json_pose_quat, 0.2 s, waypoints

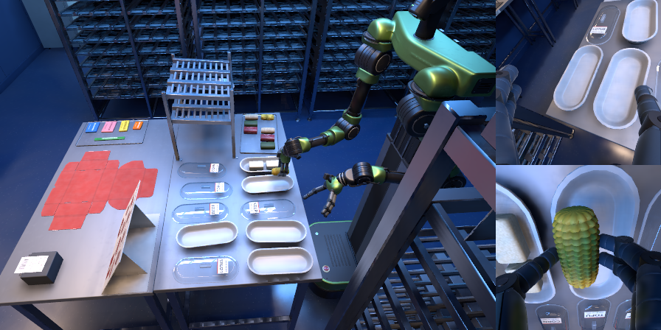R 465 -124 101, 16 2 -99, -3 100 1, 40, tips 0 -28 145, 12 29 147, -12 29 147. L 379 250 264, 73 46 -51, 32 -88 -35, 126, tips 0 75 145, 12 -74 147, -12 -74 147. Base. Camera 720 1053 1289, -4 -72 -69, -100 6 0
{"right": {"position": [0.465, -0.124, 0.101], "rotation": [0.078, -0.014, 0.997, 0.008], "gripper": 0.040, "thumb": [0.000, -0.028, 0.145], "index": [0.012, 0.029, 0.147], "middle": [-0.012, 0.029, 0.147]}, "left": {"position": [0.379, 0.250, 0.264], "rotation": [0.233, -0.865, -0.066, -0.439], "gripper": 0.126, "thumb": [0.000, 0.075, 0.145], "index": [0.012, -0.074, 0.147], "middle": [-0.012, -0.074, 0.147]}, "base": [0.000, 0.000, 0.000]}

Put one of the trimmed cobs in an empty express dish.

{"right": {"position": [0.452, -0.096, 0.100], "rotation": [0.078, -0.019, 0.997, 0.008], "gripper": 0.026, "thumb": [0.000, -0.020, 0.143], "index": [0.012, 0.021, 0.146], "middle": [-0.012, 0.021, 0.145]}, "left": {"position": [0.379, 0.249, 0.264], "rotation": [0.238, -0.864, -0.060, -0.440]}, "base": [0.000, 0.001, 0.000]}
